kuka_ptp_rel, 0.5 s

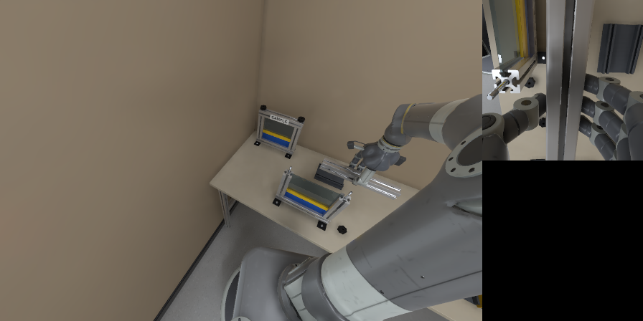R joints 50 8 24 111 -23 68 -21, 478 -222 288, 6 -3 -100, 93 -37 6, 33, tips 0 -28 175, 30 27 178, 0 28 177, -30 28 178. Torso joints 805. Base. Camera 17 171 821, 64 12 -76, 19 -98 0

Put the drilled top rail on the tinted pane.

PTP_REL {A1 -5.78, A2 -11.23, A3 3.47, A4 4.96, A5 2.68, A6 5.99, A7 4.75}
GRIP(18.1)
SET_thumb({thumb_x 0.0, thumb_y -1.4, thumb_z 0.6})
